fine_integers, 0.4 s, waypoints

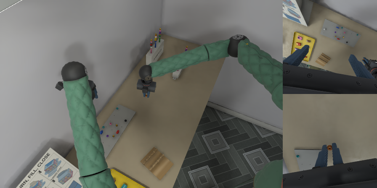R 739 -496 127, 0 0 -100, -100 -9 -1, 14. L 888 -150 421, 0 0 -100, 0 -100 0, 110. Base. Camera 501 206 1123, 22 -56 -80, -94 -33 -2
73861,-49619,12722,-23166,21130,-18,1362,88795,-15002,42144,-31389,-2,15,11000,0,0,0

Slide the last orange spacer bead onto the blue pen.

66022,-64044,15650,-22284,22095,-40,1073,88817,-15007,42139,-31399,-2,25,11000,3,-2,4
